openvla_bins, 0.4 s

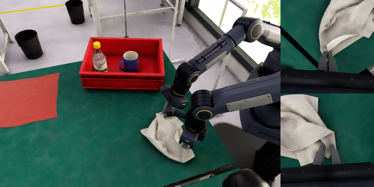R 119 88 958, -30 75 59, -50 -65 58, 16. L 166 184 769, -7 68 73, 47 -63 62, 2. Camera 791, 1 -67 -75

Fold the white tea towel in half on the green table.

128 127 126 128 128 128 37 128 128 128 128 128 128 8
